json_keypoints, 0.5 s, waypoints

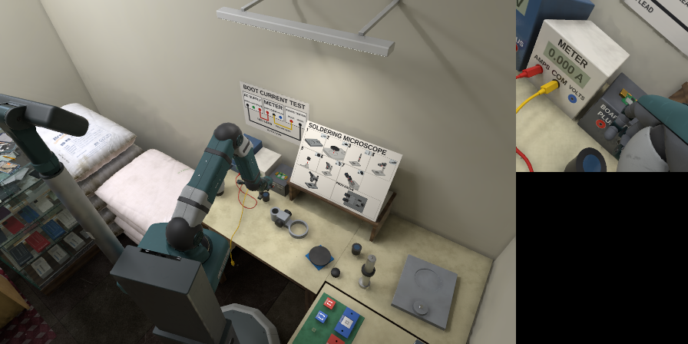R 587 -85 890, 2 8 -100, 95 -30 0, 38, tips 15 10 114, 15 82 114, 6 44 74. Base. Camera -416 -466 2156, 64 26 -72, 28 -95 -9
{"arm": {"points": [584.3, -94.7, 1009.6, 559.6, -76.3, 890.1, 614.6, -93.8, 890.0], "thumb": [15.5, 10.3, 113.6], "index": [15.1, 82.4, 113.9], "middle": [6.5, 43.7, 74.2]}, "base": [0.0, 0.0, 0.000]}

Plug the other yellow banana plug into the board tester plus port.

{"arm": {"points": [583.5, -93.9, 979.2, 558.8, -75.6, 859.7, 613.9, -93.2, 859.5], "thumb": [15.4, 10.2, 113.6], "index": [15.3, 81.7, 113.3], "middle": [5.7, 43.8, 73.7]}, "base": [0.1, 0.0, 0.000]}
